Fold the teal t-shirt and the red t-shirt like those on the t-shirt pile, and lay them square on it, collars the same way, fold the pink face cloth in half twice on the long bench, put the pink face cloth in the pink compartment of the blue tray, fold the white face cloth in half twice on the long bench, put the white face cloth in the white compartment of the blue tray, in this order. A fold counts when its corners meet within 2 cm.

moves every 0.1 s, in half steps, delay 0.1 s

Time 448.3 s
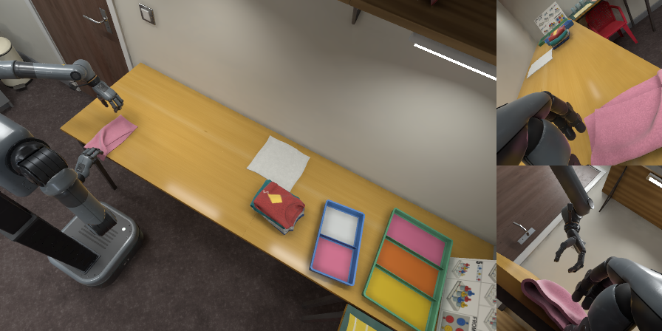C559 R343821436527559576519419556031t517523623i526571624m506571624r485571621e388774337 L355800497503600500408502540044t517484623i526423625m506423625r485423621e251734480

R484512510496508501500 L535518472495500493500
R488508509496506501500t500499500 L538522469497500492500
R493504511498504501500 L538522469497500492500e522516496
R499502515500504500500 L540520468497500492500
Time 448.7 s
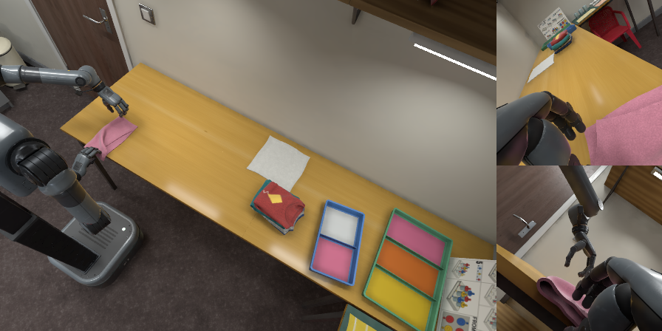C559 R339824438531562573523421557035t517521623i526573624m506573624r485573621e382777338 L362803491507600497409507540044t517484623i526423625m506423625r485423621e255739479

R508500521 L542518470497500492500
R512500526500502500500 L541520468497500492500
R511502524500502500500 L540520468497500492500
R509500518500502500500 L538520469497500492500
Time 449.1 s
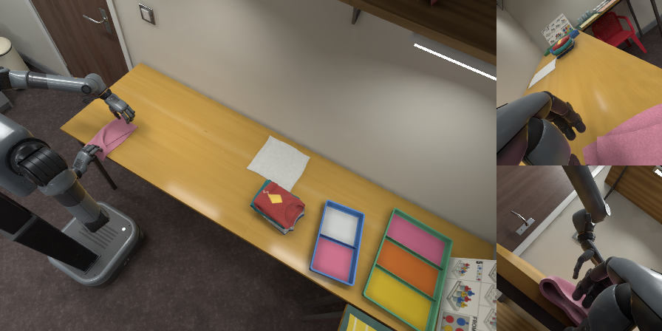C559 R340824442532562572524421556036t517521623i526573624m506573624r485573621e381777341 L371808484512599495409513540044t517484623i526423625m506423625r485423621e261743477

R506496511 L535518472499500492500
R502490506i500501500r500499500 L531516474497500492500
R501484502i500499500 L528512477498500494500
R501480502t500501500m500499500 L524510483499500496500
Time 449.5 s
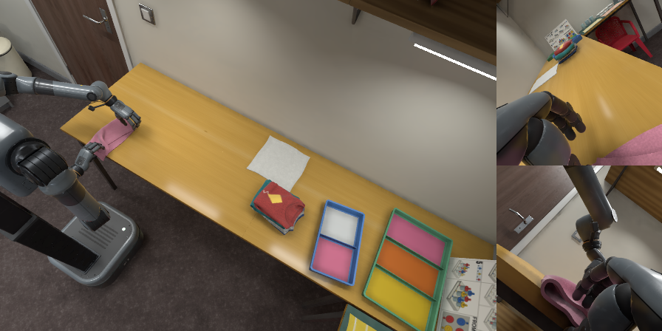C559 R342823445533562572525421556036t517521623i526573624m506573624r485573621e381778342 L379812478517598493410519539044t517484623i526423625m506423625r485423621e266747475

R501482502t500505499i500498500r500496500 L517508487499500496500
R501488502t501511498i500496499m500497499r500496500 L510504492
R498494501t500499500i500500501m500500501r500501500 L505502496
R498498501t500496501i500501501m500501501
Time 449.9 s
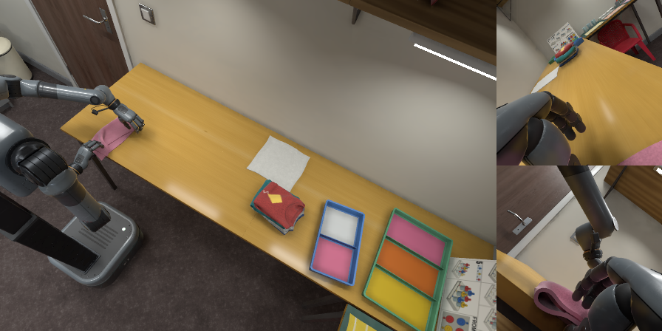C559 R342820445533562572525421556029t517526623i526571624m506572624r485569621e381777341 L383813475520598492410521539044t517484623i526423625m506423625r485423621e269749474

Rm500501500
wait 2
Rt500501500i500499500m500499500r500499500
R499500498
R501500497t500503500i500496499m500498500r500498500
R501502496t500504499m500499500r501494500 L498502501
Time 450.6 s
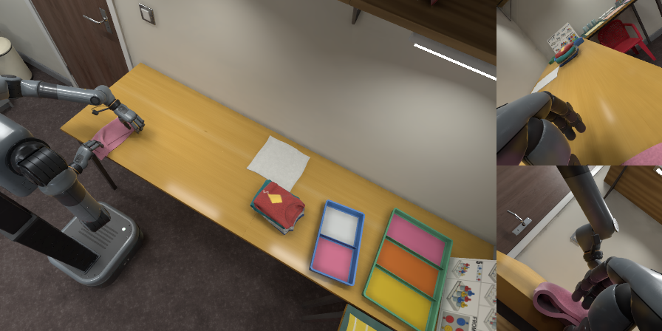C559 R342819445533562572525421556032t517523624i526571625m506571624r485571621e381777341 L383813475520598492410521539044t517484623i526423625m506423625r485423621e269749474

R499502496t501513497i499492498m500497499r501494500
R497504497t500504500i500496500m500496500r500497500 L497504503
R497506497t500503501m500493501r500495500 L497504503
R498506494t499498502i500499501m500491501r500495500 L498504501
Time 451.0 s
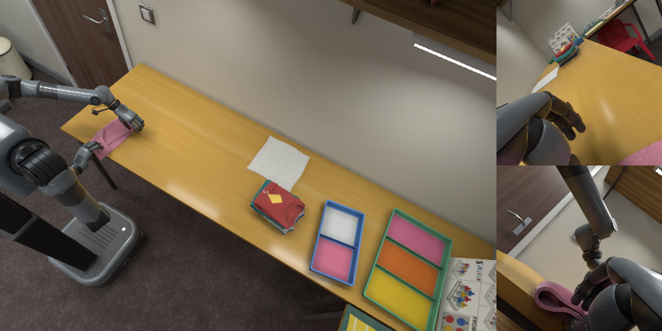C559 R341820445533562572525421556019t517531622i525564624m506567624r486566621e381777341 L383814476520598492410521539044t517484623i526423625m506423625r485423621e269749474

R497504492t500502501i500497501m500495500 L498504501
R498504494t500504500i500496500m500494499r500495500 L498506501
R499502496t500505500i500495500m500494500r500495500 L500506500
R499500498t500505500i499494500m500495500r500495500 L500506500
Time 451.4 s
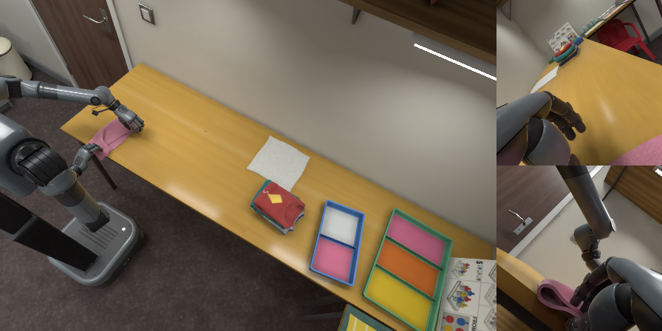C559 R341821443533562572525421556011t517532624i525561625m506559624r486560621e381777341 L383815476520598492410521539044t517484623i526423625m506423625r485423621e269750473

R499500498t500505500m500495500r500495500 L500508500
Rt500506500i499494500m500494500r500495500 L500510500
Rt500506500i499493500r500495500 L500510500
Rt500508499i499492499m500493499r500495500 L500508500
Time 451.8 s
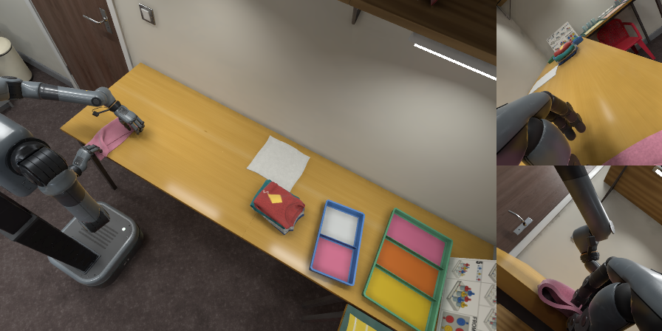C559 R341821443533561572525421556004t517535625i524557626m506554626r487553621e381777341 L383817476520598492410521539044t517484623i526423625m506423625r485423621e269750473

Rt500506498i499492498m500495498r500495500 L500508500
R500502500t502523492i499487495m500491496
Rt505536484i498479491m500488493
Rt507544477i498474488m500485492 L499502503
L499502504
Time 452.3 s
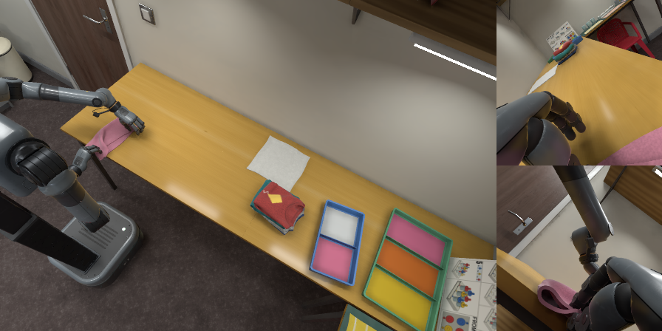C559 R341821443533561572525421556001t516536625i524553626m506553626r487549622e381777341 L383818476520598492410521539044t517483623i526423625m506423625r485423621e270751472

L502502506
Ri498476488 L505502507t499501500
L507502508
L507500508
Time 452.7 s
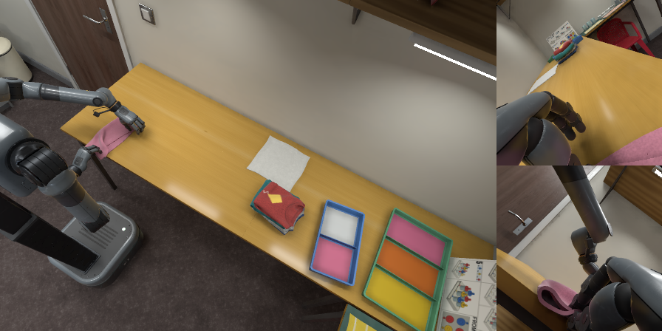C559 R341821443533561572525421556000t516536625i524552625m506553626r487549622e381777341 L383819477520598492410521539044t518483623i526423625m506423625r485423621e270751472

L506500511t498501500
L507500512
L508500510
L507502508
